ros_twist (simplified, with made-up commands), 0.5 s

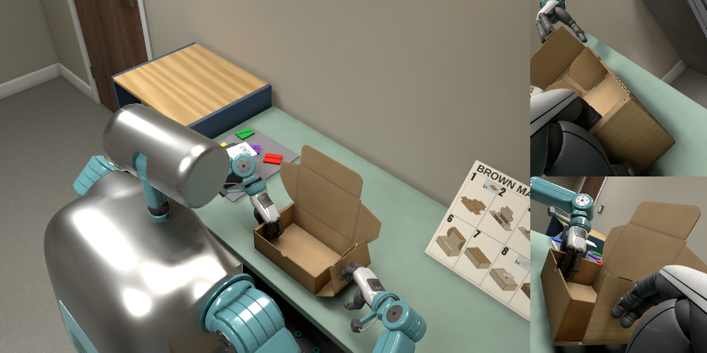R 405 -195 103, 0 50 -87, 60 70 40, 50, tips 15 14 124, 21 80 126, 4 79 125. L 437 115 25, -1 -11 -99, 4 99 -11, 3, tips 15 -34 124, 20 -51 126, 2 -51 124. Base. Camera -238 -596 1146, 50 54 -67, 73 -68 0

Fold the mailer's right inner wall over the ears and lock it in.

right_twist: {linear: {x: 0.025, y: 0.097, z: 0.012}, angular: {x: -0.03, y: -0.41, z: 0.54}}
right_gripper: {position: 0.052}
right_thumb: {thumb_x: 0.000, thumb_y: 0.000, thumb_z: 0.000}
right_index: {index_x: 0.001, index_y: -0.001, index_z: -0.002}
right_middle: {middle_x: 0.000, middle_y: 0.000, middle_z: 0.000}
left_twist: {linear: {x: 0.000, y: 0.000, z: 0.000}, angular: {x: 0.00, y: 0.00, z: 0.00}}
left_gripper: {position: 0.000}
left_thumb: {thumb_x: 0.000, thumb_y: 0.000, thumb_z: 0.000}
left_index: {index_x: 0.000, index_y: 0.000, index_z: 0.000}
left_middle: {middle_x: 0.000, middle_y: 0.000, middle_z: 0.000}
cmd_vel: {linear: {x: 0.000, y: 0.000}, angular: {z: 0.000}}
